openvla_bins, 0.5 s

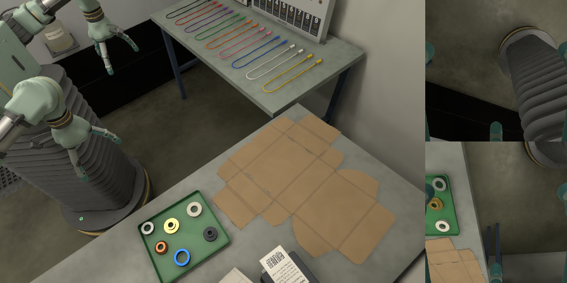R -362 35 765, 11 58 80, -1 -81 59, 142, tips 0 -82 147, 71 41 147, -71 41 147. L -362 -315 949, 11 58 80, 1 81 -59, 142, tips 0 82 147, 71 -41 147, -71 -41 147. Base. Camera 869, -12 -58 -80

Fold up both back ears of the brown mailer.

129 128 128 128 128 128 255 128 128 128 128 128 128 128 128 128 129 128 129 128 128 128 255 128 128 128 128 128 128 128 128 128 159 145 117
